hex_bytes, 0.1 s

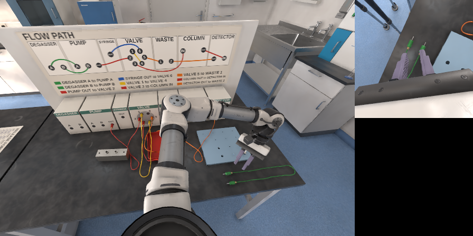R 269 563 301, -35 87 -36, -71 0 70, 26. Base. Head -8 44. Camera 660, 0 69 72, 100 0 0

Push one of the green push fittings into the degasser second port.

8017C783A7868018D6C37800800800800800
